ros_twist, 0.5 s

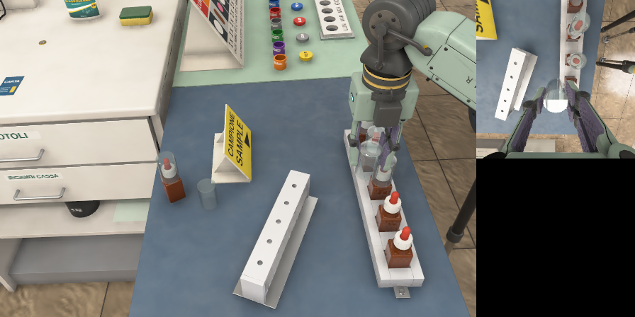R 517 130 189, 1 0 -100, -100 2 -1, 35. Base. Camera 697 639 715, 5 -70 -71, -100 1 -8

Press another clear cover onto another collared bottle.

twist: {linear: {x: -0.082, y: 0.042, z: -0.035}, angular: {x: 0.00, y: 0.00, z: 0.00}}
gripper: {position: 0.026}
cmd_vel: {linear: {x: 0.000, y: 0.000}, angular: {z: 0.000}}
